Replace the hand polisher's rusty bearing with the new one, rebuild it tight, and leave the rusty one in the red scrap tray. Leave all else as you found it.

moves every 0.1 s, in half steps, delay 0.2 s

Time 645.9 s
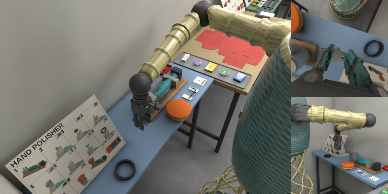C545 R489694411499600500440499420040e563612500

R510482602e573480535
R513486600e572484531
R512482602e573482529
R512484602e568484523
R511488598e559488518
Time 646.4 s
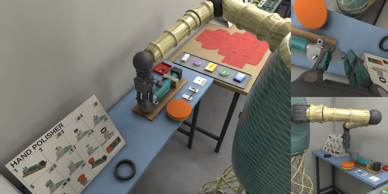C545 R493688438500600499440500420040e583606511

R508494576e548490515
R508504549
R504502533
R505508525
R504514514
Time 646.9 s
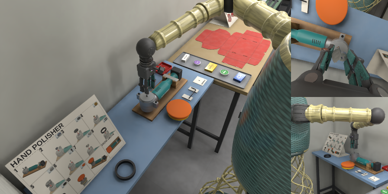C545 R495687459500600500440500420040e598603516

R503516505
R500512500
R498508499
hold
hold
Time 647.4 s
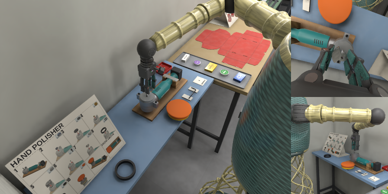C545 R496690461500600500440500420040e600604516

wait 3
R499500497
R497502497
R497504497
R497504497
hold
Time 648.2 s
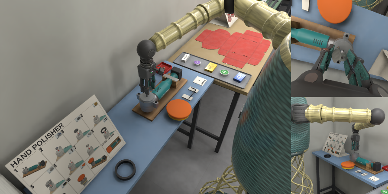C545 R496691461500600500440500420040e599605516

hold
hold
R500500500
R500502500
R501502498
R501502498
